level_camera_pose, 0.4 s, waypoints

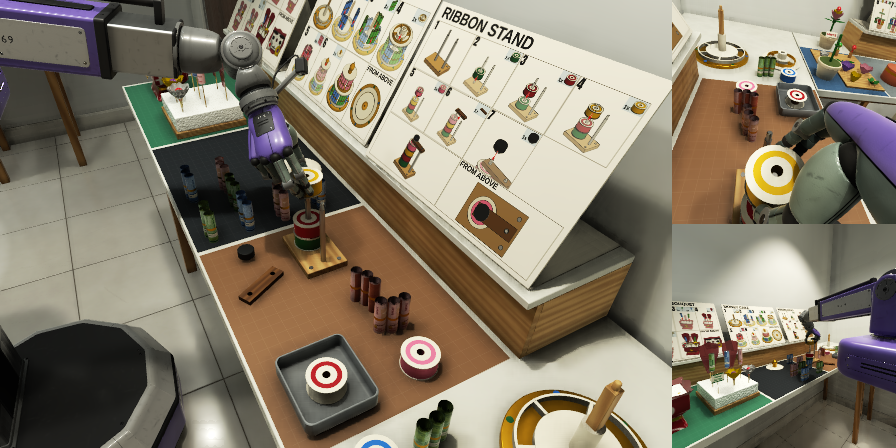R -58 462 722, 42 91 2, 3 1 -100, 53, tips 15 11 123, 24 79 123, 6 79 123, -8 30 75, -18 31 67. Base. Camera 616, 0 61 79, 100 0 0
R486615431542591502503501400053t500500500i500500500m500500500r500500500l500500500 B500500500

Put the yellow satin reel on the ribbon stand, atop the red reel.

R486617431542591502503501400036t501510498i499493500m500495500r500500497l501500497
